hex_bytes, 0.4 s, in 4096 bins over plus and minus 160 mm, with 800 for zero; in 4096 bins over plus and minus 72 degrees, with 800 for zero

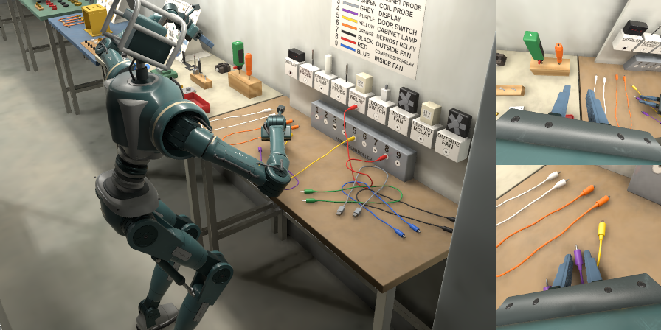R 71 1000 1791, 2 71 70, 100 0 -3, 22. L -190 718 2135, 67 70 24, 35 0 -94, 30. Base. Camera 1021, -2 53 85, 100 4 0

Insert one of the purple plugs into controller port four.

7E27FD856800800800B4D800800800800800800B99800800800
